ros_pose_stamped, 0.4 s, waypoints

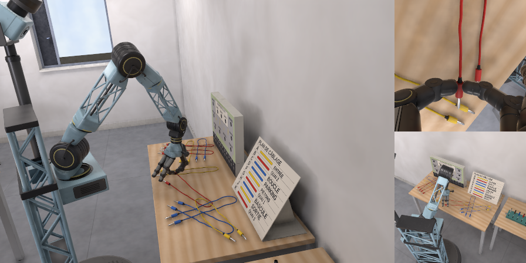R 543 -39 51, -15 -2 -99, -98 -14 15, 6, tips 0 -16 158, 30 108 169, 0 13 160, -30 113 167. Base. Camera -82 -1439 888, 45 81 -37, 86 -51 -7
pose: {position: {x: 0.5434, y: -0.0390, z: 0.0514}, orientation: {x: 0.752, y: -0.655, z: -0.052, w: 0.058}}
gripper: {position: 0.0060}
thumb: {thumb_x: 0.0000, thumb_y: -0.0163, thumb_z: 0.1580}
index: {index_x: 0.0303, index_y: 0.1084, index_z: 0.1688}
middle: {middle_x: 0.0000, middle_y: 0.0130, middle_z: 0.1601}
ring: {ring_x: -0.0303, ring_y: 0.1129, ring_z: 0.1668}
base: {forward: 0.0000, left: 0.0000, turn_left: 0.000}

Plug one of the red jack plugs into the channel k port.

pose: {position: {x: 0.5911, y: -0.0536, z: 0.0598}, orientation: {x: 0.591, y: -0.803, z: -0.073, w: 0.023}}
gripper: {position: 0.0000}
thumb: {thumb_x: 0.0000, thumb_y: -0.0063, thumb_z: 0.1521}
index: {index_x: 0.0303, index_y: 0.1043, index_z: 0.1716}
middle: {middle_x: 0.0000, middle_y: -0.0021, middle_z: 0.1512}
ring: {ring_x: -0.0303, ring_y: 0.1125, ring_z: 0.1673}
base: {forward: -0.0001, left: 0.0000, turn_left: 0.000}
